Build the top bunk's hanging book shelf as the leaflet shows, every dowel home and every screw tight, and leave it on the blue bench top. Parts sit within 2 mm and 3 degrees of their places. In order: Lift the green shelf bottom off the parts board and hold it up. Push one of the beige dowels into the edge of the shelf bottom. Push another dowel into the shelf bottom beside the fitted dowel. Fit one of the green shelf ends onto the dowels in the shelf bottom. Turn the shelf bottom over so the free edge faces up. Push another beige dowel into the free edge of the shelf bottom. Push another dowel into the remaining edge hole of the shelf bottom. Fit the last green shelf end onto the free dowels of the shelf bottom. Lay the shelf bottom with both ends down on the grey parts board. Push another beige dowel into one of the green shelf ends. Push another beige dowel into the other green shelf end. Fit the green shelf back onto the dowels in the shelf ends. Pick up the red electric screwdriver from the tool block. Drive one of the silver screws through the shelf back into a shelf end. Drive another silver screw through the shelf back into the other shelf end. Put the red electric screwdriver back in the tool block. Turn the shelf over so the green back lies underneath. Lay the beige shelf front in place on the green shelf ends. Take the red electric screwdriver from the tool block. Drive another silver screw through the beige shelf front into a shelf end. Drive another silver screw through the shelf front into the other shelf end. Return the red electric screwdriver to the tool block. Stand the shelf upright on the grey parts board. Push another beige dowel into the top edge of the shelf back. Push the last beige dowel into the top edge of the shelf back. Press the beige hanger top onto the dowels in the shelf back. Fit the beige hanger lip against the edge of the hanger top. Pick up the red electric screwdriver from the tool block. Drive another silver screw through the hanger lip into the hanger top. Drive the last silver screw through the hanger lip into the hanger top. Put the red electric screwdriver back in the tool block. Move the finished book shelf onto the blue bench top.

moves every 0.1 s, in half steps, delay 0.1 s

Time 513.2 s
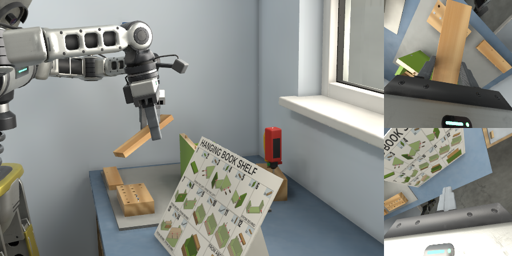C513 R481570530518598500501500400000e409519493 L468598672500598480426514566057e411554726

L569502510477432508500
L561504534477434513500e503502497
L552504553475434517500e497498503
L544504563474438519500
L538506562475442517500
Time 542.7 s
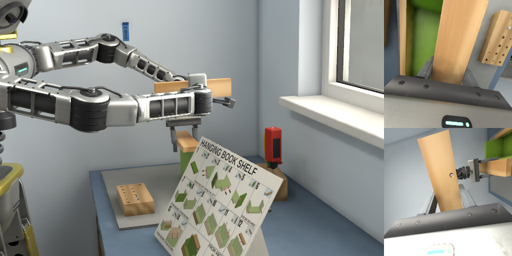C513 R502559635495500600500600500049e444556541 L492618683506598480403501478058e427534714

L496468501500494500500
L494470503500486497500e484492518
L490476509502474493500e470492530
L481474515502466493500e465486535
L475478517500462494500e465490535
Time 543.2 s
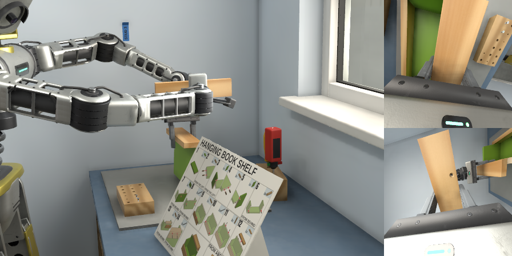C513 R502559635495500600500600500049e444556541 L489615685506598481407498464058e422533718

L475484515500462492500e462496535
L473490514502462493500e462498532
L474488516502462493500e468498527
L474488516503462494500e465502527
L473490514502462496500e468506524
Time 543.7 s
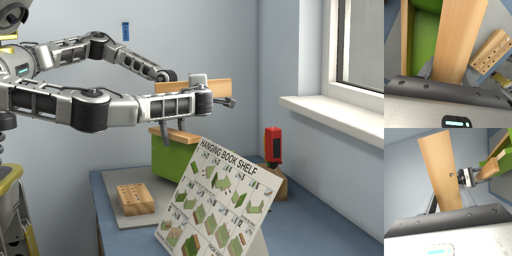C513 R502559635495500600500600500049e444556541 L482614689514598484427499431058e413533726

L471492516502462496500
L472490517503462494500
L472490517504462496500
L471490516504462499500e470508517
L470490517504462499500
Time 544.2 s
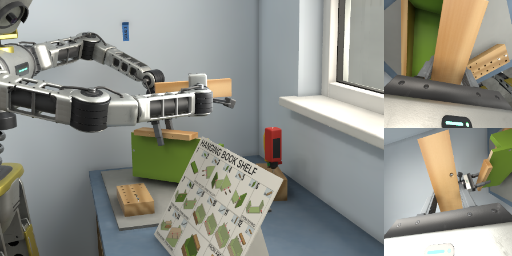C513 R502559635495500600500600500049e444556542 L475614693519598490458499409057e405534731

L472490517504464496500
L478492512504474496500
L486496508504484499500
L493504504504492499500
L497510503507496499500
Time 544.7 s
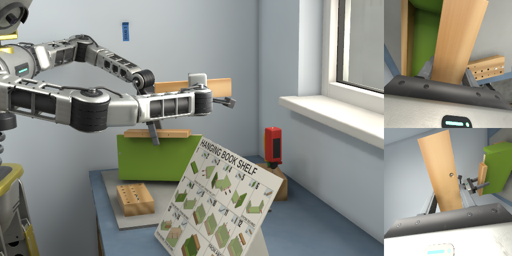C513 R502559635495500600500600500049e444556541 L469614696521598494483498401057e400536734

L497510500
L497508500508500500500
L499504501
L499508501500500500522
hold
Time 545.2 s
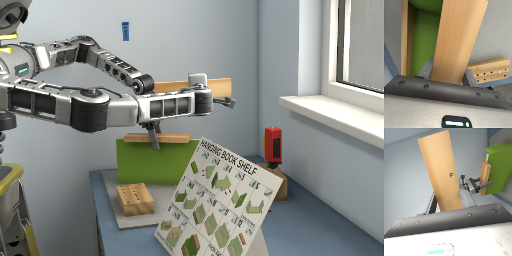C513 R502559635495500600500600500049e444556541 L470618696521598498484501401060e402536733

hold
hold
hold
hold
L499498501
L496484501
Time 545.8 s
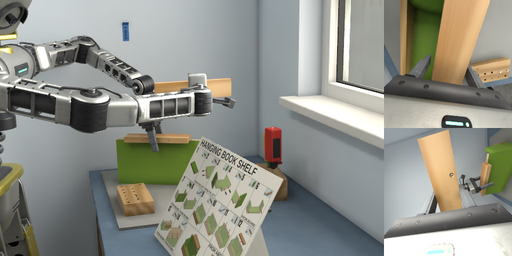C513 R502559635495500600500600500049e444556541 L469619696521598497484500401080e401537733

L493466501
L490452501
L489446502
L490452501
L492464500
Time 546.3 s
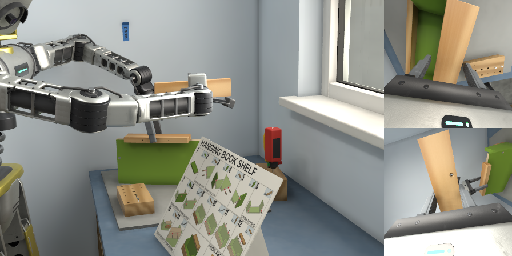C513 R502559635495500600500600500049e444556541 L467608697521598497484500401080e396535735

L496480501
hold
hold
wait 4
L501500499
R500500497 B500500501
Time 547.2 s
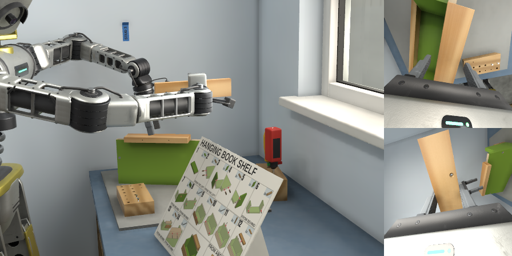C513 R502559635495500600500600500049e444556541 L466604697521598497484500401080e395534736

L501498499 B500500502
R500498497 L501498499 B500500503
R502498496500502500500 L503500497500502500500 B500500504
R502498493 L503500494 B500500506
R500500492 L505500493 B500500507
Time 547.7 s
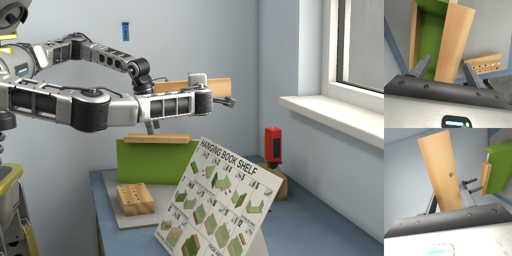C513 R502559636495500600500600500049e444556541 L466604698521598497484500401080e395534736

R500500492500502500500 L506500492500502500500 B500500508
R502500487 L507500490 B500500508
R504500483500504500500 L510500488500504500500 B500500509
R502500482 L512500486500504500500e516490494 B500500511
R502500482500504500500 L512500486500504500500e516490494 B500500512
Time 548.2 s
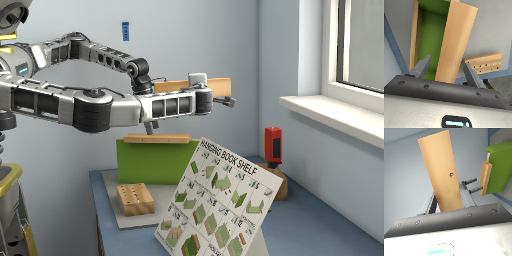C513 R502559637494500600500600500049e446556541 L465604698521598497485500401080e394533736

R504500480500504500500 L513500485500504500500e516492494 B500500513
R504500478500504500500 L513500482500504500500 B500500513
R505500473500504500500 L515498481500506500500 B500500514
R505498473500506500500 L516498479500506500500 B500500515
R507500472500506500500 L518500478500506500500 B500500517
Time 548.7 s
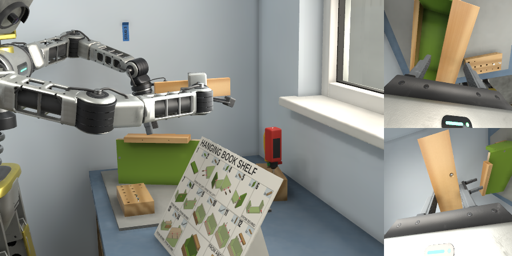C513 R501559638493500600500600500049e448556539 L465604699521598497486500401080e393532735

R505500471500506500500 L518502478500506500500 B500500518
R506500468500506500500 L519500477499506499500 B500500518
R506498465500506500500 L522498474499506499500 B500500518
R506498462500508500500 L524498473500508500500 B500500519
R507500461501508501500 L522500471500508500500 B500500520
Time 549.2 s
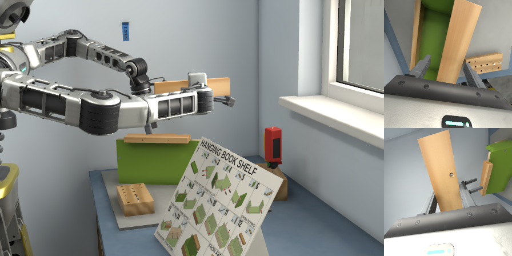C513 R501559639492500600500600500049e450557537 L464604700521598497487500401080e391531734

R509500462501508501500 L522502471500508500500 B500500521
R507500461500508500500 L525500471500508500500 B500500522
R506500459500508500500 L527500470500508500500 B500500522
R507500458500508500500 L527500467500508500500 B500500522
R509498456501508499500 L525500466500510500500e532492482 B500500523
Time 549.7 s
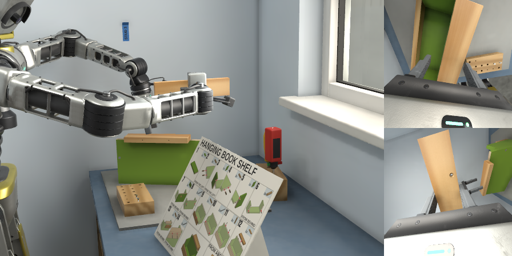C513 R501559640492500600500600500049e453557535 L464604700521598497487500401080e390531732

R508498455500508500500 L527500467500510500500 B500500524
R509500454500508500500 L528498466500508500500 B500500524
R510500452500510500500 L530500464500508500500 B500500524
R509500451500510500500e483492458 L530500464501510499500 B500500524
R509500451500510500500 L530500464501510499500 B500500525
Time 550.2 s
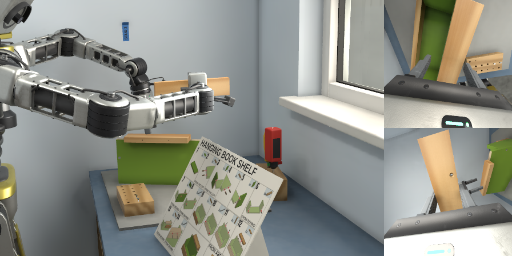C513 R501559640492500600500600500049e456557532 L463604701520598498488500401080e389530730

R509500451500510500500 L531498463499510499500 B500500525
R509500451500510500500 L531500463499510499500 B500500525
R509498451500510500500 L531500463500510500500 B500500525
R509498451500510500500 L530500462500510500500 B500500525
R511500449500510500500 L530500462500510500500 B500500525
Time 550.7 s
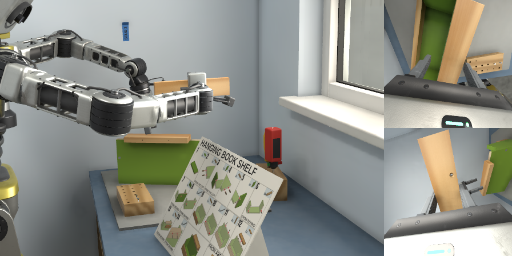C513 R501559640492500600500600500049e458555531 L463604701521598498487500401080e387531727

R511500449500508500500 L531500463500510500500 B500500526
R509500451500508500500 L531500463500510500500 B500500526
R508500449500510500500 L531500463500510500500 B500500525
R509500448500510500500 L531500460500510500500 B500500524
R511500447500510500500 L531500460500512500500 B500500524
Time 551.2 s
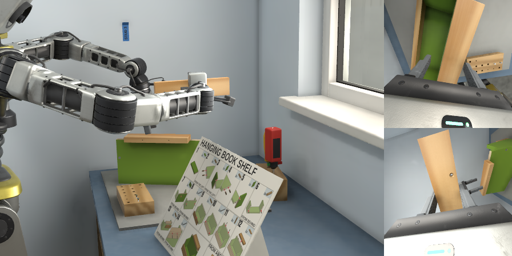C513 R501559640492501600500600499049e460554529 L463604701521598498487500401080e385533723

R509500451501510499500 L531500463500510500500e532500473 B500500525
R509500454501510499500 L531498463499510499500e532498473 B500500524
R509498454500510500500 L531498463499510499500 B500500524
R509498451501510501500 L530500464501510499500 B500500523
R509500451500508500500 L530500464501510499500 B500500523
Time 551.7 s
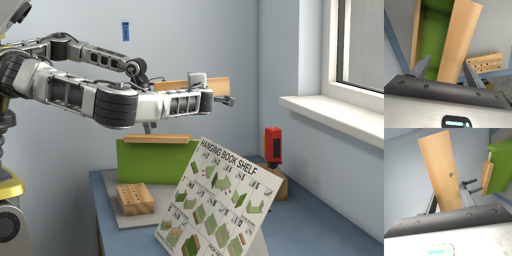C513 R501559640493500600500600500049e461551528 L464604700521598497487500401080e384533718

R508500452500508500500 L530500464500510500500 B500500522
R509500454500510500500 L528500466500508500500 B500500522
R510500455500510500500 L527500467500508500500 B500500521
R507500458500508500500 L527500467500508500500 B500500520
R507500458500508500500 L527500467500510500500 B500500520
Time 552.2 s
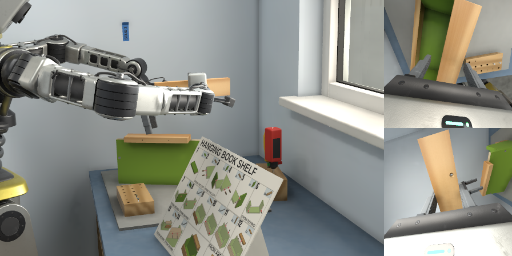C513 R501559639493500600500600500049e461545528 L464604700521598497487500401080e383535713

R507500458500508500500 L525500468500510500500 B500500519
R507498461500508500500 L524500470500508500500 B500500518
R507500461500508500500 L524500470500506500500 B500500518
R506500462500506500500 L522500471500506500500 B500500517
R506500465500506500500 L521500475500508500500 B500500516
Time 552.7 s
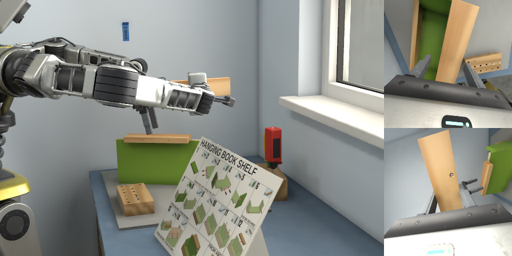C513 R501559638494500600500600500049e461539529 L465604699521598497486500401080e383537708

R507500466500506500500 L521500475500508500500 B500500515
R506500468500506500500 L521500475499506499500 B500500514
R505500471500506500500 L518500475500506497500 B500500513
R504498472500506500500 L518498478501506499500 B500500512
R505500473500506500500 L516498479500506500500 B500500511
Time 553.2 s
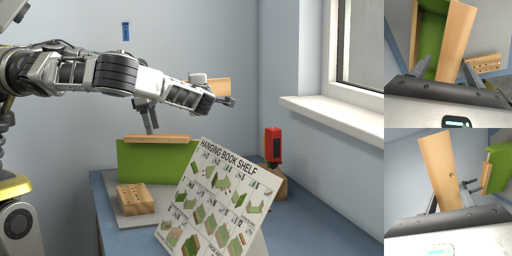C513 R502559637494500600500600500049e461534530 L465604698521598497485500401080e383538704

R505500473500506500500 L515500481500504500500 B500500510
R504500478500504500500 L513502482500504500500 B500500509
R502500482500504500500 L512500486500504500500 B500500508
R502500482500504500500 L512500486500504500500 B500500507
R504498483 L510500488500504500500 B500500506
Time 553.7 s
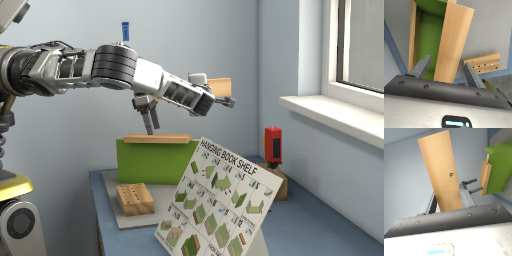C513 R502559635495500600500600500049e461530531 L466604697521598497484500401080e383539700

R503500486500502500500 L508500488 B500500505
R502500487 L506500492500502500500 B500500504
R500500492500502500500 L506500492 B500500503
R500500492 L506500495500502500500
R502500493500502500500 L504500496
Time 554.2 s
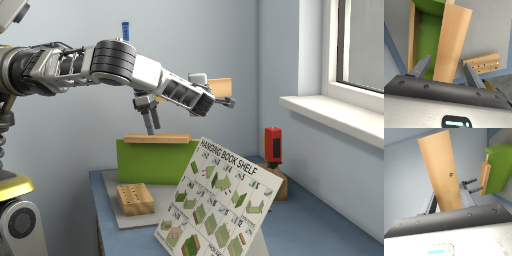C513 R502559634496500600500600500049e460529531 L467604696521598496483500401080e384540698

R502498493 L504500496
hold
L500500497
R500500500
hold
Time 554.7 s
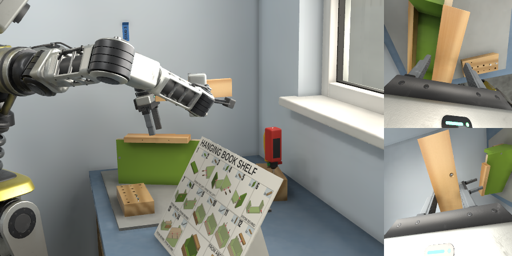C513 R502559633496500600500600500049e459528531 L467604695521598496483500401080e385540697

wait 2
R500498500 L500498500
Re496506498 Le499504501
Re493514495 Le499510501
Re492520494 Le499514501
Re492522494 Le499514501
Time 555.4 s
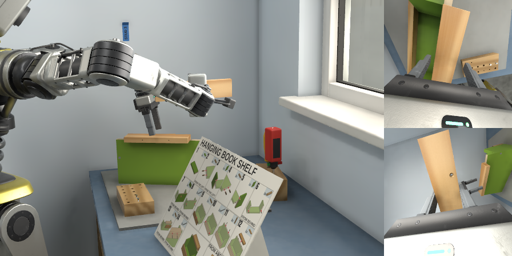C513 R502559633496500600500600500049e458531530 L467604695521598496483500401080e384542697

Re490524495 Le499516501
Re490524495 L500500500e499516501
Re493522495 Le500516500
R500500500e494516497 Le500512500
Re497508500
